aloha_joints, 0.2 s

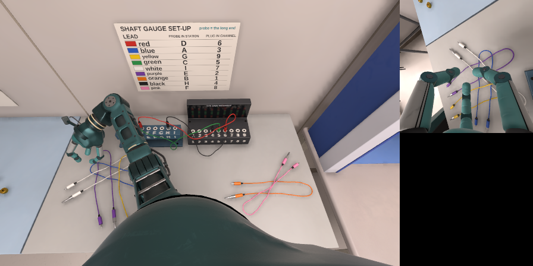R joints -20 42 61 73 -100 97, 490 336 1016, -20 47 -86, 41 -75 -51, 30, tips 0 -23 153, 20 12 153, -20 12 153. Torso joints 752. Base. Camera 100 -14 1635, 55 -11 -83, -20 -98 0
[-0.341, 0.725, 1.065, 1.268, -1.749, 1.701, 0.20, 0.000, -0.023, 0.153, 0.020, 0.012, 0.153, -0.020, 0.012, 0.153, 0.752, 0.000, 0.000, 0.000]

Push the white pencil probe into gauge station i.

[-0.363, 0.644, 1.078, 1.405, -1.667, 1.682, 0.20, 0.000, -0.023, 0.153, 0.020, 0.012, 0.153, -0.020, 0.012, 0.153, 0.752, 0.000, 0.000, 0.000]
